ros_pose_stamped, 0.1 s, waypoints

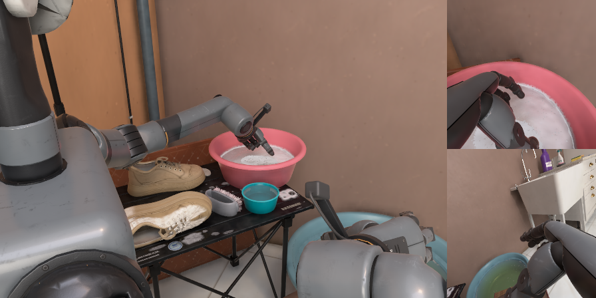R 465 -86 763, 32 78 -54, 94 -32 10, 96, tips 17 -13 122, 29 106 123, 6 107 125, -18 107 121. L 686 617 562, 61 -10 -79, -6 -100 8, 46, tips 17 -4 121, 27 -89 123, 6 -44 75, -13 -40 67. Camera 86 -448 1124, 35 84 -42, 92 -40 -3
right_pose: {position: {x: 0.4654, y: -0.0857, z: 0.7629}, orientation: {x: -0.697, y: -0.531, z: -0.416, w: 0.244}}
right_gripper: {position: 0.0960}
right_thumb: {thumb_x: 0.0169, thumb_y: -0.0126, thumb_z: 0.1220}
right_index: {index_x: 0.0291, index_y: 0.1059, index_z: 0.1235}
right_middle: {middle_x: 0.0056, middle_y: 0.1069, middle_z: 0.1246}
right_ring: {ring_x: -0.0180, ring_y: 0.1068, ring_z: 0.1211}
left_pose: {position: {x: 0.6864, y: 0.6173, z: 0.5623}, orientation: {x: 0.945, y: -0.017, z: 0.322, w: 0.046}}
left_gripper: {position: 0.0460}
left_thumb: {thumb_x: 0.0167, thumb_y: -0.0039, thumb_z: 0.1210}
left_index: {index_x: 0.0275, index_y: -0.0892, index_z: 0.1227}
left_middle: {middle_x: 0.0056, middle_y: -0.0436, middle_z: 0.0747}
left_ring: {ring_x: -0.0131, ring_y: -0.0401, ring_z: 0.0668}

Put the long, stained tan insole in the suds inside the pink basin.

right_pose: {position: {x: 0.4653, y: -0.0859, z: 0.7628}, orientation: {x: -0.697, y: -0.530, z: -0.416, w: 0.244}}
left_pose: {position: {x: 0.6482, y: 0.5931, z: 0.6569}, orientation: {x: 0.945, y: -0.018, z: 0.325, w: 0.046}}
left_gripper: {position: 0.0606}
left_thumb: {thumb_x: 0.0167, thumb_y: 0.0061, thumb_z: 0.1240}
left_index: {index_x: 0.0283, index_y: -0.0981, index_z: 0.1253}
left_middle: {middle_x: 0.0056, middle_y: -0.0437, middle_z: 0.0732}
left_ring: {ring_x: -0.0131, ring_y: -0.0401, ring_z: 0.0662}
